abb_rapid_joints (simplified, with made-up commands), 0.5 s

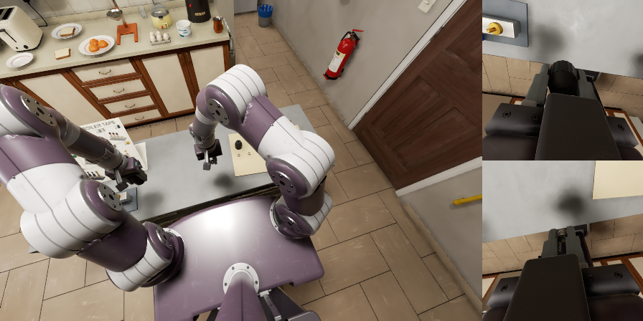R joints -32 23 35 95 -1 27 33, 377 7 1034, 1 0 -100, 0 -100 0, 15. L joints 21 25 21 114 1 21 -21, 372 308 1047, 0 0 -100, 1 -100 0, 42. Torso joints 858. Base. Camera 4 -17 1714, 45 -13 -89, -27 -96 0
T_ROB_R: MoveAbsJ [-32.0,22.9,34.9,94.8,-0.6,27.1,32.5], v10, fine, tool0;
T_ROB_R: g_MoveTo 15.0;
T_ROB_L: MoveAbsJ [21.2,24.7,20.9,113.6,0.7,20.6,-21.5], v10, fine, tool0;
T_ROB_L: g_MoveTo 41.7;
Set_torso [857.8];
Set_base [0.0,0.0,0.0];

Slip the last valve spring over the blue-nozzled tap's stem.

T_ROB_R: MoveAbsJ [-32.0,23.0,34.9,94.8,-0.6,27.1,32.6], v400, fine, tool0;
T_ROB_R: g_MoveTo 12.2;
T_ROB_L: MoveAbsJ [21.2,24.7,20.9,113.6,0.7,20.7,-21.5], v400, fine, tool0;
T_ROB_L: g_MoveTo 39.0;
Set_base [-2.2,152.1,-0.1];
